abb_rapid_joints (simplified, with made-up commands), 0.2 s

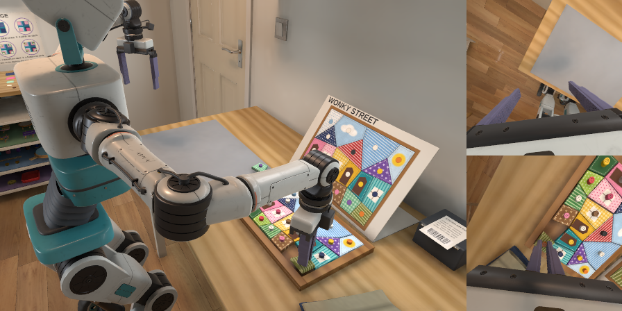R joints 71 90 -78 90 -90 83 -109, 367 -570 832, -1 0 -100, 94 34 -1, 13. L joints 117 66 -84 121 -64 109 -89, 332 280 1045, 0 0 -100, 50 -87 0, 128. Torso joints 305. Base. Camera -94 -908 1451, 50 69 -52, 81 -59 0
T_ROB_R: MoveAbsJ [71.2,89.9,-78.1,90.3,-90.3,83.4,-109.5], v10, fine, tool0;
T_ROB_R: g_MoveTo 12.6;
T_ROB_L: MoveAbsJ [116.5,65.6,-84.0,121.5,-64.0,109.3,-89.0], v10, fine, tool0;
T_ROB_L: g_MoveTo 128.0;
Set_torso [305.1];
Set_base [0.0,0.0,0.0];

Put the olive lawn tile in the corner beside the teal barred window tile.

T_ROB_R: MoveAbsJ [71.0,89.7,-78.2,90.1,-90.3,83.1,-109.5], v20, fine, tool0;
T_ROB_R: g_MoveTo 0.0;
